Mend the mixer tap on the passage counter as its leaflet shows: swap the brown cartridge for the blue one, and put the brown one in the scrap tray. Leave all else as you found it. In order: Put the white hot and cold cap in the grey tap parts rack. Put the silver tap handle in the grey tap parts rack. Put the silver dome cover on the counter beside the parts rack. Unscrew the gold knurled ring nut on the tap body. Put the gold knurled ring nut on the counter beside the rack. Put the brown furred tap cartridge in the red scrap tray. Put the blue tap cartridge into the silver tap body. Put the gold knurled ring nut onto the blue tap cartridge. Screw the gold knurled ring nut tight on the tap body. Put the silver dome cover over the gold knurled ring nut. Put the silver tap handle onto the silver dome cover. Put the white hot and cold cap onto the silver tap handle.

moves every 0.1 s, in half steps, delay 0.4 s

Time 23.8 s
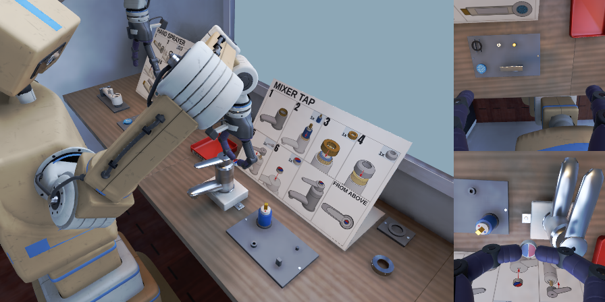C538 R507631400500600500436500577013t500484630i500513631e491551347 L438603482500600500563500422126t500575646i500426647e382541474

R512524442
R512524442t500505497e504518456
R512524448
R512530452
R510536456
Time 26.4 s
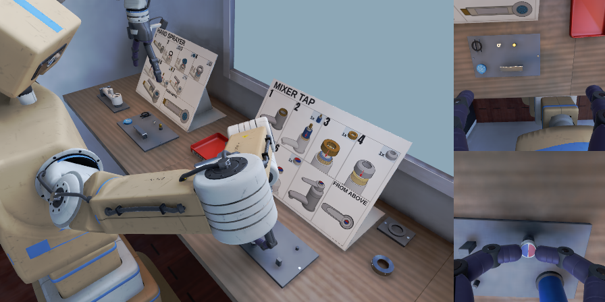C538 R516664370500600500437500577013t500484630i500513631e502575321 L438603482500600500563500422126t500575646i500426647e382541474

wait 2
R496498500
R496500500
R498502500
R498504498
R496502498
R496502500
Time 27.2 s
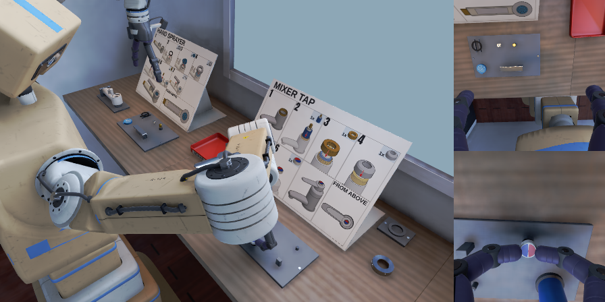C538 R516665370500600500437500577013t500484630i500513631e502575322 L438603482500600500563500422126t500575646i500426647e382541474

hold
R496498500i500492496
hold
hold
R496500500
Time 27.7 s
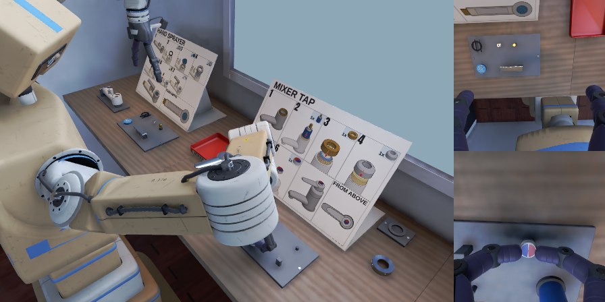C538 R516666370500600500437500577013t500484630i500513630e502576322 L438603482500600500563500422126t500575646i500426647e382541474

R496502500
hold
R496502500
hold
hold
hold
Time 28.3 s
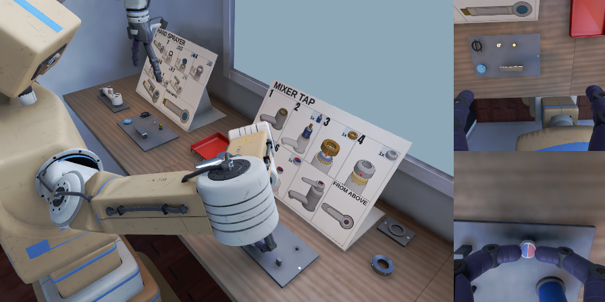C538 R516666370501600500437500577013t500484630i500513630e502576322 L438603482500600500563500422126t500575646i500426647e382541474

R500498500
hold
R500498500
R500498500
R500500500
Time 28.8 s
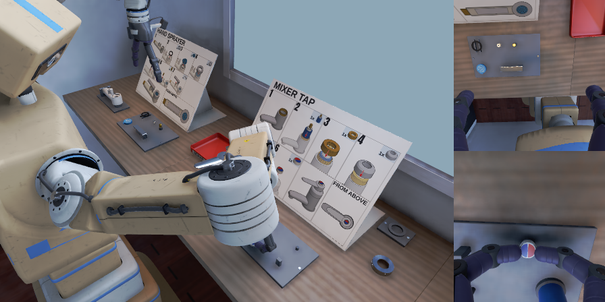C538 R516667370500600500437500577013t500484630i500513630e502576322 L438603482500600500563500422126t500575646i500426647e382541474

hold
R498500500
hold
hold
Rt500503499i500496499
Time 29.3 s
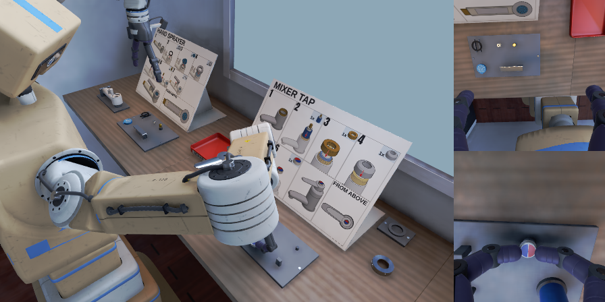C538 R517667370500600500436500577013t500484630i500513630e503576322 L438603482500600500563500422126t500575646i500426647e382541474

Rt500500501i500499500
Rt500498500i500502500
Rt500495500i500505500
Rt500490500i500511500
Rt500493500i500511500
Ri500507500
Ri500502500
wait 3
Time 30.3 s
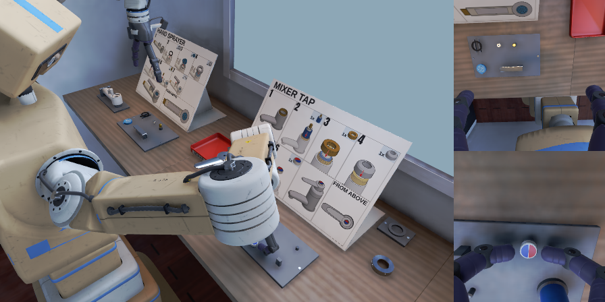C538 R517667370500600500437500577031t500475630i500523630e503577322 L438603482500600500563500422126t500575646i500426647e382541474

hold
R498496500
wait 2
R496478500
R496458500
R496440502
R496428502
R494426512
R491428524
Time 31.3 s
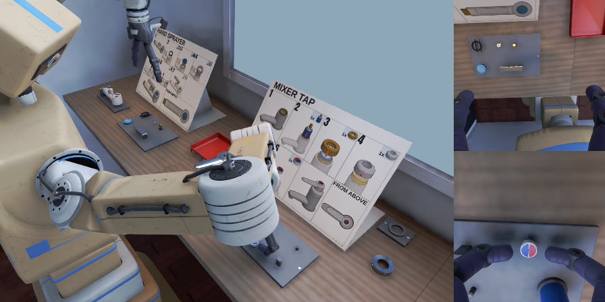C538 R517665370501600500437500577033t500475630i500524630e502575321 L438603482500600500563500422126t500575646i500426647e382541474

R485436539
R484442551e486448551
R482444557
R480444561
R478446561
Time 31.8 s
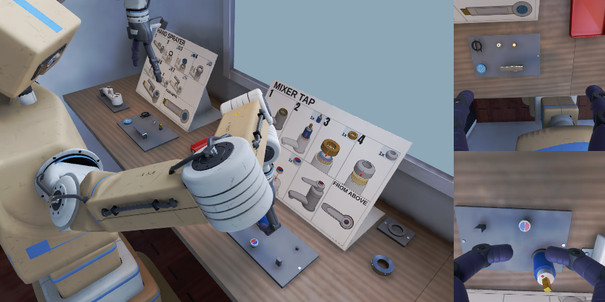C538 R516647373501600500437500577033t500475630i500524630e498566325 L438603482500600500563500422126t500575646i500426647e382541474

R478446559e472460557
R476448559e464456559
R476454559
R472464563
R466476567
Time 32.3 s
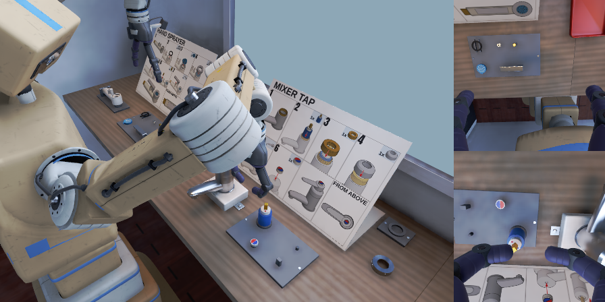C538 R512632389501600500437501577033t500475630i500524630e493554339 L438603482500600500563500422126t500575646i500426647e382541474

R460488567
R456496566
R464498551
R473498535
R485496517
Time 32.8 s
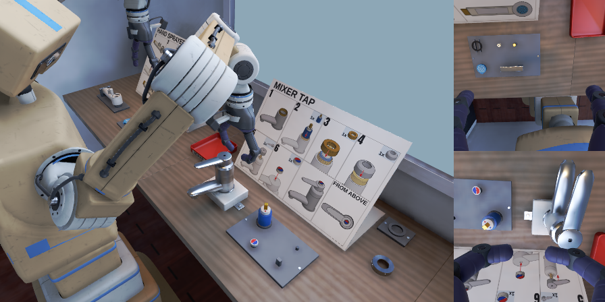C538 R505623406501600499437501577032t500475630i500524630e486548355 L438603482500600500563500422126t500575646i500426647e382541474

hold
R498498500
hold
hold
hold
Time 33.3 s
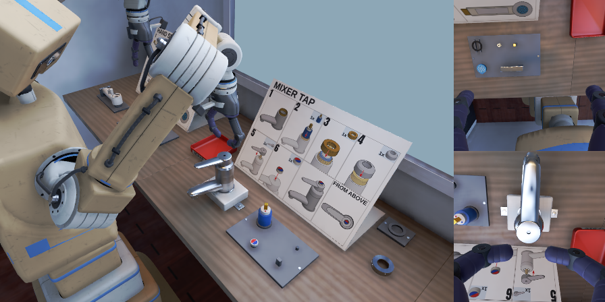C538 R498623416501600500437501577032t500475630i500524630e484549362 L438603482500600500563500422126t500575646i500426647e382541474

Rt500499503i500502503
Rt500489511i500512511
Rt500474516i500530517
Rt500460514i500538514
Rt500467506i500533506
Rt500477500i500523500
Rt500489498
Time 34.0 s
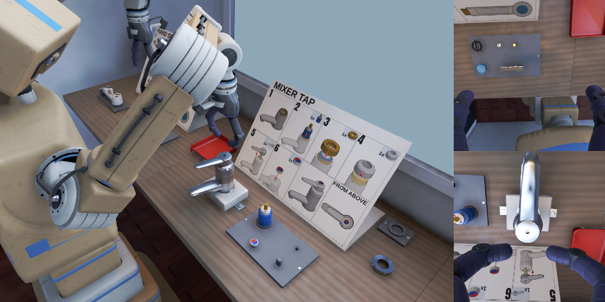C538 R498623416500600500437500577046t500468637i500531638e485549362 L438603482500600500563500422126t500575646i500426647e382541474

Ri500505499
hold
R498500498t500512500i500488500e496498502
R498506498
R496512496t500511499i500490499
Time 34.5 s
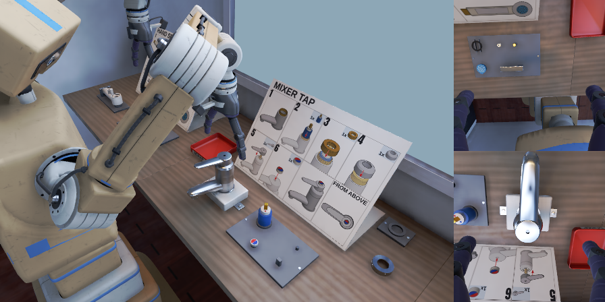C538 R498623416500600500437500577126t500426646i500574647e485549362 L438603482500600500563500422126t500575646i500426647e382541474

R496516496t500507499i500491499
R498520496t500506500i500490500
R498522498t500505500i500488500
R500522498t500505500i500488500
R500520500t500507500i500489500
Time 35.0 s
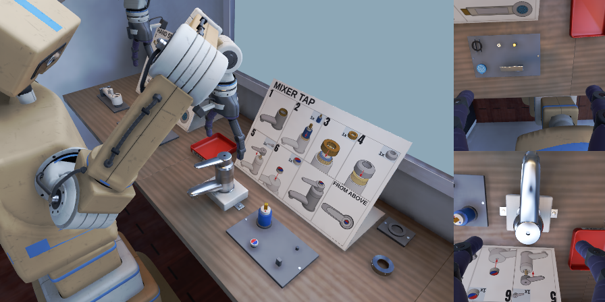C538 R498626416500600500437500577106t500439646i500561647e486549361 L438603482500600500563500422126t500575646i500426647e382541474

R500520500t500508500i500488500
R498520498t500508500i500490500
R498518496t500508500i500495500
R498512498t500508500i500497500
R496506498t500508500i500498500
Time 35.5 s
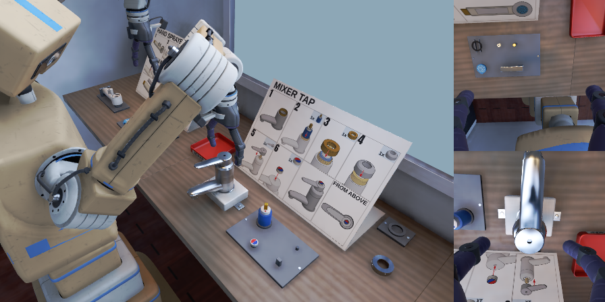C538 R499632416500600500437500577080t500448646i500545647e489552362 L438603482500600500563500422126t500575646i500426647e382541474

Rt500499500i500495499
Rt500508499i500482497
Rt500505499i500493499
Rt500516498i500485497
R498498500t500504500i500503501
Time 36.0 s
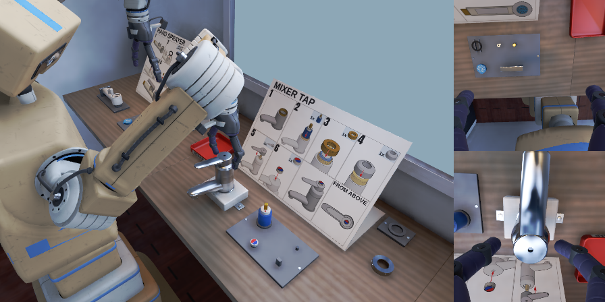C538 R498636415500600500437500577060t500461646i500537647e491554361 L438603482500600500563500422126t500575646i500426647e382541474

R500498502t500503501
R502496502t500503501
Rt500504501
Rt500505500
R496498500t500505500
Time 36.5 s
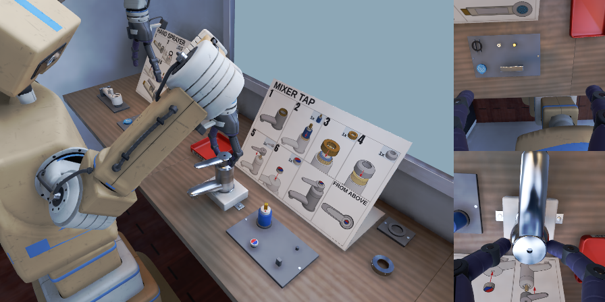C538 R498636416500600500436500577040t500471645i500527646e491554362 L438603482500600500563500422126t500575646i500426647e382541474

Rt500502500i500497500
Rt500510496i500484496
Rt500520492i500471490
Rt500527488i500464484
hold
Rt500528489i500464484
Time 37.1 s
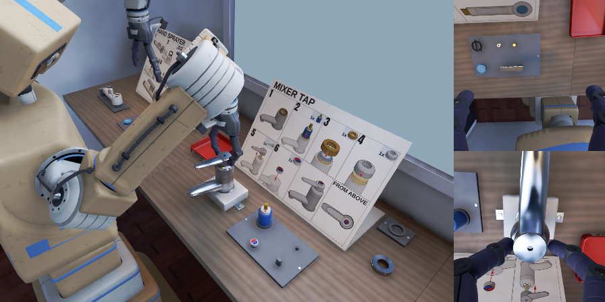C538 R499636416500600500437500577037t500475646i500528646e490554362 L438603482500600500563500422126t500575646i500426647e382541474

R496492500
R496488500
R494484500t500527488i500464483
R494480500
R496478500
R496478502
R496476502
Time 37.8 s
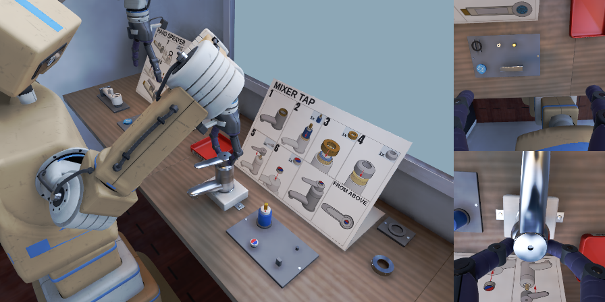C538 R499636416500600500437500577032t500477646i500525646e490554362 L438603482500600500563500422126t500575646i500426647e382541474

R496476500
R498478498
R498480498
R498484498
R498488498
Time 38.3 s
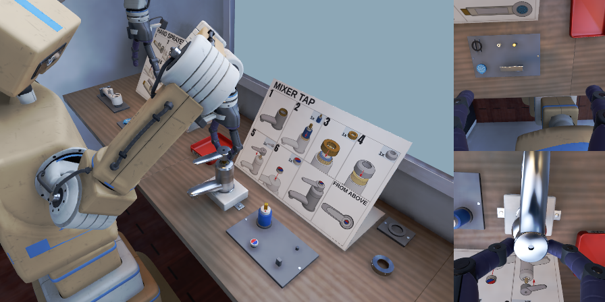C538 R499630416501600500436500577031t500478646i500526646e488551362 L438603482500600500563500422126t500575646i500426647e382541474

hold
hold
hold
R508496488498500502500
R521496473
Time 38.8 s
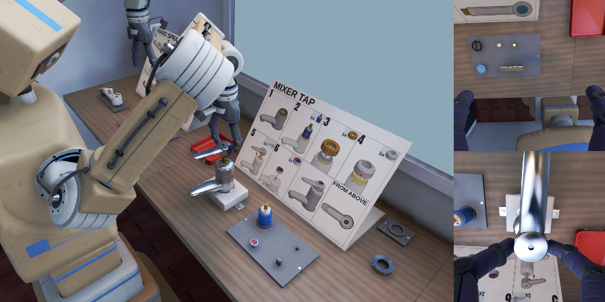C538 R499627416500600500437500577031t500478646i500526646e486550362 L438603482500600500563500422126t500575646i500426647e382541474

R534496457496500504500e505498480
R540496449496500504500
R544498444496500504500
R544502444496500504500
R546504446
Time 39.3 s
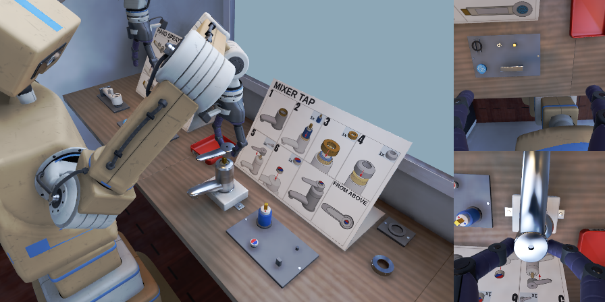C538 R503627411498600498436500577031t500478646i500526646e487550359 L438603482500600500563500422126t500575646i500426647e382541474

R546508446
R546512444
R544512446
R546512450e508508490
R546512452
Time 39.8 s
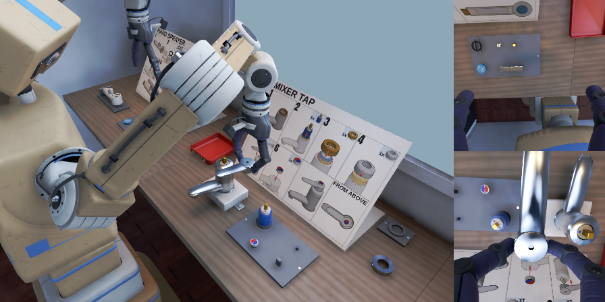C538 R516628396495600497436499577031t500478646i500526646e491552351 L438603482500600500563500422126t500575646i500426647e382541474

R544512450
R546514448
R544518448
R540520451
R535528459
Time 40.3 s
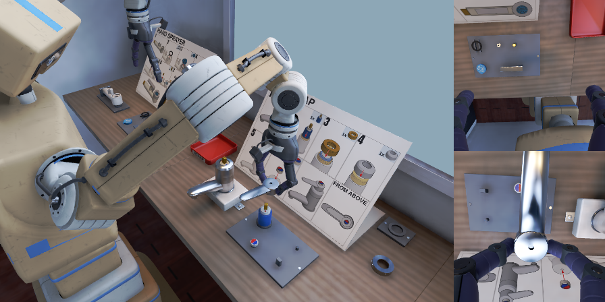C538 R529633382495600497436499577031t500478646i500526646e494555345 L438603482500600500563500422126t500575646i500426647e382541474

R527536469
R517548479
R511558484
R508566488
R506564492
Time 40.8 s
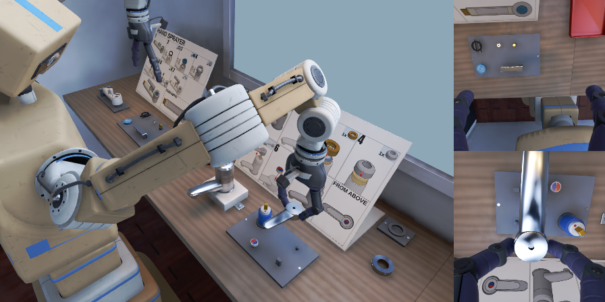C538 R540641370495600497436499577031t500478646i500526646e499563341 L438603482500600500563500422126t500575646i500426647e382541474

R502552496
R500534496
R498516498
hold
hold
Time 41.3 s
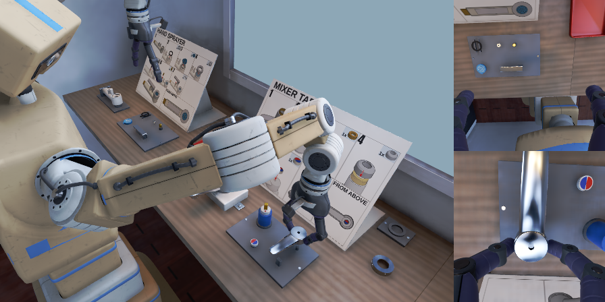C538 R543657367495600496436500577031t500478646i500525646e504572338 L438603482500600500563500422126t500575646i500426647e382541474

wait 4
R496494500
hold
hold
hold
R498498500
R498500500
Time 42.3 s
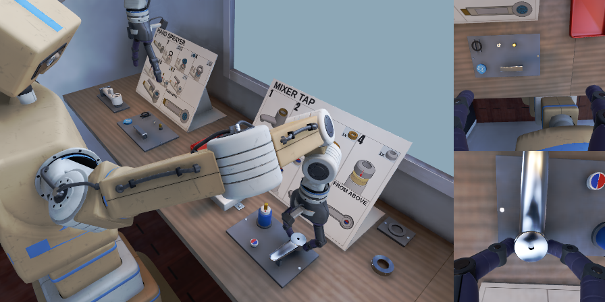C538 R543660367496600496436500577031t500478646i500526646e505573337 L438603482500600500563500422126t500575646i500426647e382541474

R498502500
R498502500t500525489i500462482
R498502500e506514506
R498500500
R498500498
hold
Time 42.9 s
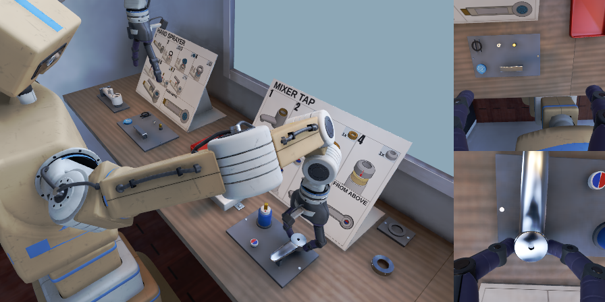C538 R544661367496600496436500577031t500478646i500525646e505574337 L438603482500600500563500422126t500575646i500426647e382541474

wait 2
R496498500
R494500498
R494502498
R496502498
R498504500
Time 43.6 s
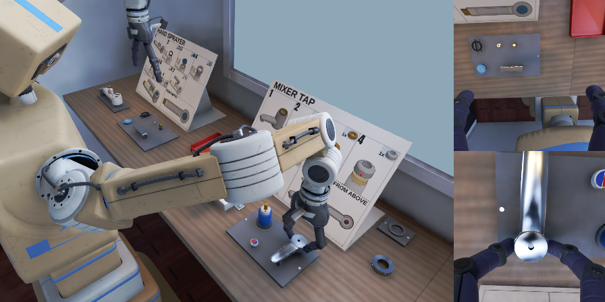C538 R544662367496600496436500577031t500477646i500525646e506575337 L438603482500600500563500422126t500575646i500426647e382541474

R498504500
R496506500
R496504498
R496502498
R496502500
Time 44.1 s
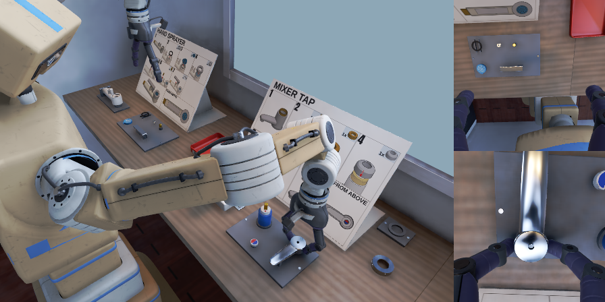C538 R544664367496600496436500577031t500477646i500525646e506576337 L438603482500600500563500422126t500575646i500426647e382541474

hold
hold
hold
Rt500513495i500480493
Rt500499500i500499500
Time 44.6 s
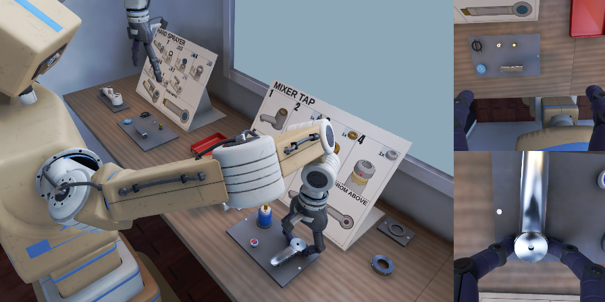C538 R544665367496600496436500577031t500477646i500525646e506577336 L438603482500600500563500422126t500575646i500426647e382541474

Rt500498500i500502500
R496498498t500497500i500504500
Rt500490500i500509500
Rt500488500i500510500
Rt500492500i500506500
Ri500502500
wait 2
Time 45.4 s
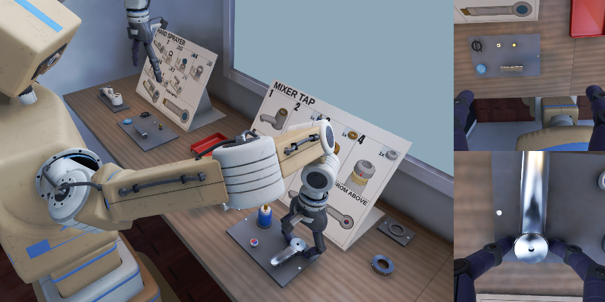C538 R544665367496600496436500577050t500467646i500534646e506577336 L438603482500600500563500422126t500575646i500426647e382541474

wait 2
R496480500
R496460500500500498500
R496442498502500496500
R496432498504500496500
R496426500
R496426502502500498500
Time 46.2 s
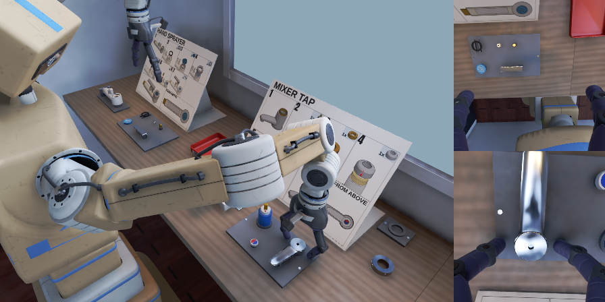C538 R544661367496600497436500577055t500464646i500536646e506575336 L438603482500600500563500422126t500575646i500426647e382541474

R490430506502500496500
R482438513502500496500
R471452525
R461464539
R456472550e483468527
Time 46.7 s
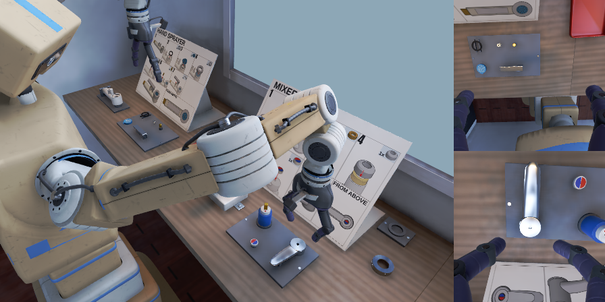C538 R543643367500600500436500577055t500464646i500536646e501567334 L438603482500600500563500422126t500575646i500426647e382541474

R452474554
R448476554e485474529
R450480552e481474529
R450480552
R450480552
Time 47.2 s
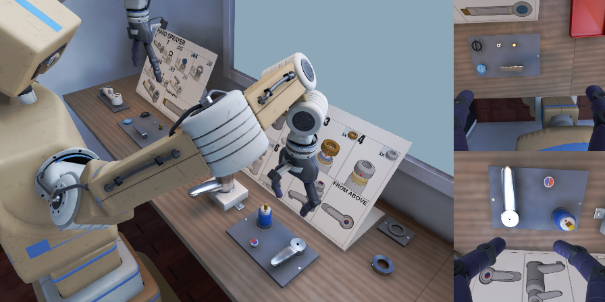C538 R534634378501600500436501577055t500464646i500536646e497559338 L438603482500600500563500422126t500575646i500426647e382541474

R452480552
R452480552
R450480552e477478537
R448480554
R448482552
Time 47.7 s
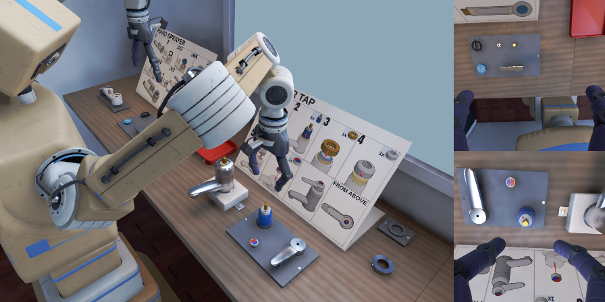C538 R522629392501600499436501577055t500464646i500536646e493554345 L438603482500600500563500422126t500575646i500426647e382541474

R446488550
R448496548e487496536
R446504550
R451512542
R461520531
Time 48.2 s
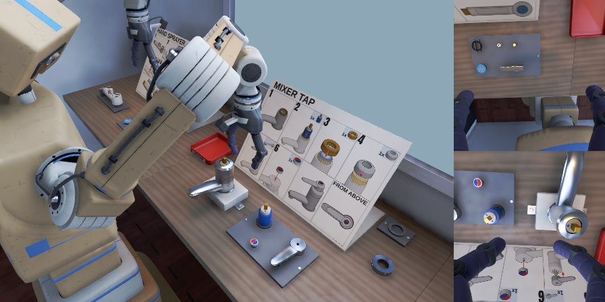C538 R509626406501600499436501577055t500464646i500536646e488550355 L438603482500600500563500422126t500575646i500426647e382541474

R479526517
R492526506
R498516500
hold
hold
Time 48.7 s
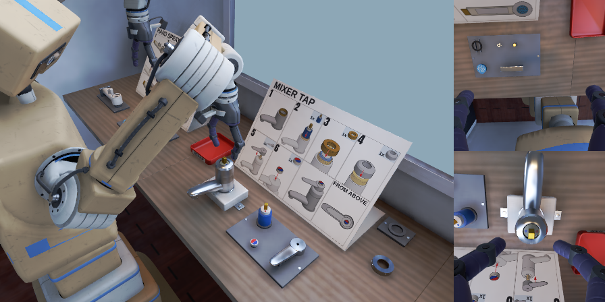C538 R498630416501600499436501577055t500464646i500536646e487551362 L438603482500600500563500422126t500575646i500426647e382541474

hold
R498502500t500492500i500507500
R498508500
R500516498t500494500
R500520498
R498524498
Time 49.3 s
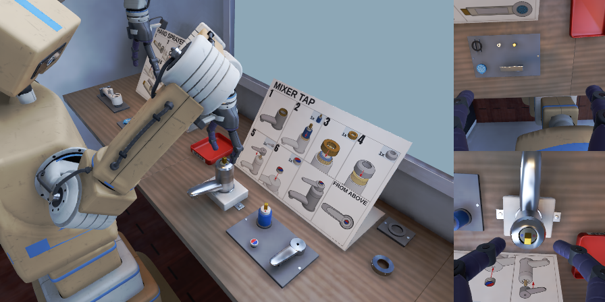C538 R498633416500600500436500577055t500464646i500536646e489553362 L438603482500600500563500422126t500575646i500426647e382541474

R498522500
R498520500
R498520498
R498516498
R498510498
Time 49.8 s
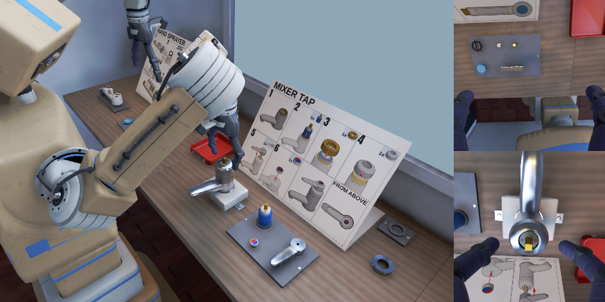C538 R498638416500600500436501577069t500457646i500542646e492556362 L438603482500600500563500422126t500575646i500426647e382541474

R498504498
Re496496502
hold
hold
R498498500t500505500i500495500
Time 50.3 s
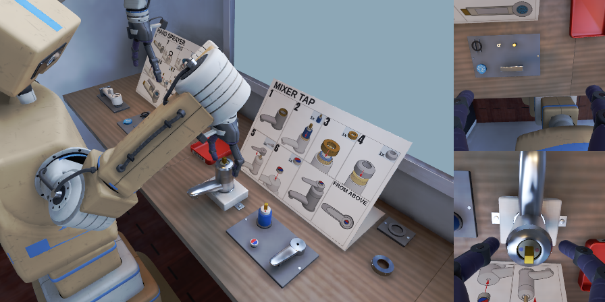C538 R499643416500600500436500577069t500457646i500542646e493558363 L438603482500600500563500422126t500575646i500426647e382541474

R498498502
Rt500505500i500495500
Rt500505500i500495500
Rt500505500i500495500
Rt500505500i500495500
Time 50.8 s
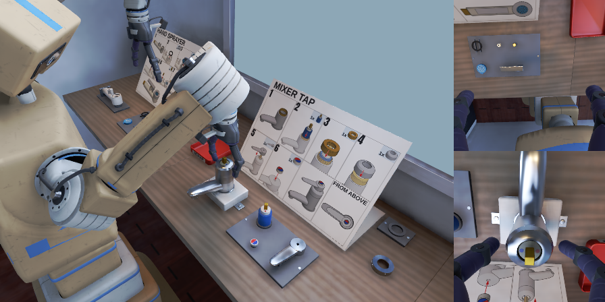C538 R499643416500600500436500577065t500459646i500541646e493557363 L438603482500600500563500422126t500575646i500426647e382541474

Rt500505500i500495500
Rt500499500i500495500
Rt500499500i500500501
Rt500509498i500489498
R498496500t500518496i500477494
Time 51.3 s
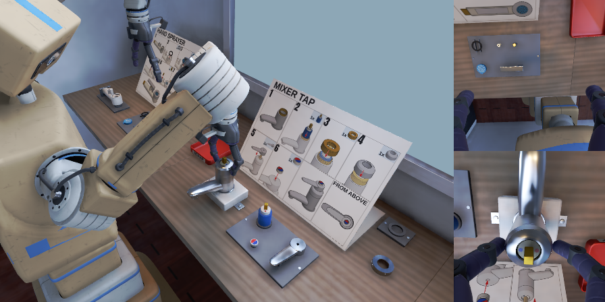C538 R499643416500600500436500577051t500466646i500534646e493557363 L438603482500600500563500422126t500575646i500426647e382541474

R498494500t500524493i500468488
R498490498
R498486498t500524493i500467488
R496482498t500523493
R496482498
R498480500
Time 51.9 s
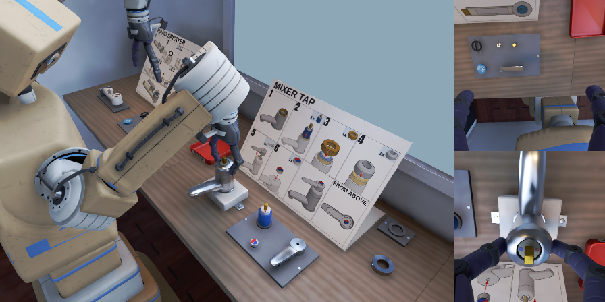C538 R499643416500600500436500577046t500468646i500531646e493557363 L438603482500600500563500422126t500575646i500426647e382541474

R496476500
R496470500
R496466500
R498466498
R498470498
